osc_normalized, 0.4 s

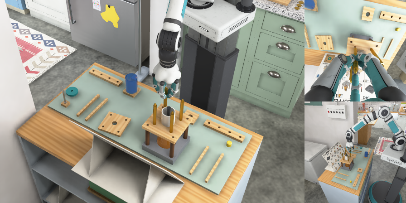R 549 275 273, 0 0 -100, 51 86 0, 9, tips 0 -11 148, 11 -3 146, 8 11 148, -8 11 147, -12 -3 148. Base. Camera 1360 1018 1333, -50 -50 -71, -72 69 2

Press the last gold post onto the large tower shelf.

[-0.001, 0.005, -0.057, 0.000, 0.000, 0.000, 1.00, 0.000, 0.000, 0.000, 0.000, 0.000, 0.000, 0.000, 0.000, 0.000, 0.000, 0.000, 0.000, 0.000, 0.000, 0.000, 0.000, 0.000, 0.000]
